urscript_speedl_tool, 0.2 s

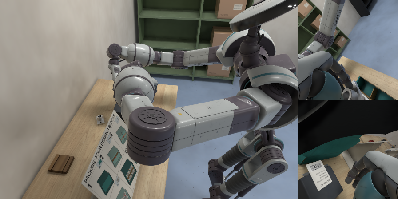R -218 843 1168, -22 97 -9, 31 -2 -95, 55, tips 21 20 153, 30 95 155, 5 95 155. L -21 719 934, -16 98 11, -59 -1 -81, 24, tips 22 -35 153, 30 -79 154, 5 -80 154. Base. Camera 1018, -1 61 79, 100 1 0

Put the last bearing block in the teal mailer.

speedl(in_tool([-0.167, 0.066, 0.073, 0.02, 0.06, 0.03]), a=5) # right
rq_move(138) # right
set_thumb([0.000, 0.000, 0.000]) # right
set_index([0.000, 0.000, 0.000]) # right
set_middle([0.000, 0.000, 0.000]) # right
speedl(in_tool([0.102, -0.058, 0.185, -0.09, 0.01, -0.55]), a=5) # left
rq_move(235) # left
set_thumb([0.000, 0.000, 0.000]) # left
set_index([0.000, 0.000, 0.000]) # left
set_middle([0.000, 0.000, 0.000]) # left
set_base([0.000, 0.000, 0.00])
